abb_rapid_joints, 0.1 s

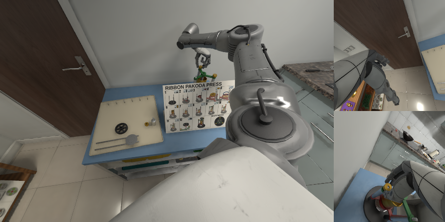R joints 75 73 -87 66 79 -102 138, 606 -687 225, 1 0 -100, -66 -75 -1, 22, tips 15 31 134, 26 69 136, 7 70 134, -11 46 60. L joints 62 69 -19 124 75 -106 57, 583 314 465, 0 0 -100, -100 0 0, 104, tips 9 10 133, 25 -112 135, 7 -113 135, -11 -113 131. Torso joints 748. Base. Head -35 50. Camera 119 -44 641, 52 -37 -77, -57 -82 0
T_ROB_R: MoveAbsJ [74.7,73.4,-86.7,66.1,78.7,-102.4,137.8], vmax, fine, tool0;
T_ROB_R: g_MoveTo 22.0;
T_ROB_R: Set_thumb [15.4,31.2,134.0];
T_ROB_R: Set_index [26.3,68.9,135.5];
T_ROB_R: Set_middle [7.0,69.9,134.4];
T_ROB_R: Set_ring [-10.8,46.3,60.1];
T_ROB_L: MoveAbsJ [61.8,69.5,-18.9,124.4,75.2,-106.2,57.0], vmax, fine, tool0;
T_ROB_L: g_MoveTo 103.7;
T_ROB_L: Set_thumb [8.8,9.9,133.1];
T_ROB_L: Set_index [24.9,-112.5,134.8];
T_ROB_L: Set_middle [6.5,-112.6,135.3];
T_ROB_L: Set_ring [-11.3,-113.2,131.3];
Set_torso [748.0];
Set_base [0.0,0.0,0.0];
Set_head [-35.0,50.4];

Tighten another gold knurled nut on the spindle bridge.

T_ROB_R: MoveAbsJ [74.9,71.9,-86.3,63.0,80.0,-104.9,139.9], vmax, fine, tool0;
T_ROB_R: g_MoveTo 23.4;
T_ROB_R: Set_thumb [15.4,30.5,133.5];
T_ROB_R: Set_index [26.3,70.7,135.5];
T_ROB_R: Set_middle [7.0,71.1,134.3];
T_ROB_R: Set_ring [-10.8,45.5,60.7];
T_ROB_L: MoveAbsJ [61.8,69.6,-18.7,124.6,75.4,-106.2,57.1], vmax, fine, tool0;
Set_head [-34.9,50.4];
